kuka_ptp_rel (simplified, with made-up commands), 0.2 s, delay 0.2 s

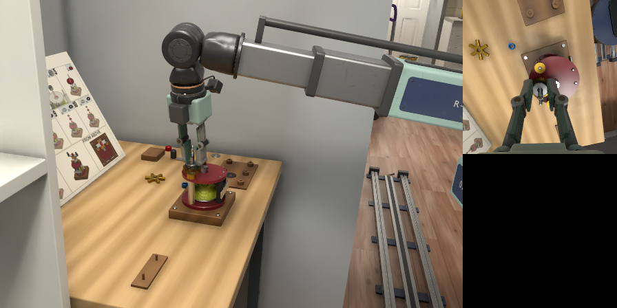R joints -1 98 110 110 -8 -102 112, 708 -22 116, -7 -13 -99, -92 39 1, 23. Torso joints 620. Base. Camera 557 847 466, 8 -93 -36, -99 -10 4

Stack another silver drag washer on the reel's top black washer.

PTP_REL {A1 0.00, A2 0.08, A3 0.1, A4 0.1, A5 0.01, A6 -0.09, A7 -0.01}
GRIP(32.6)
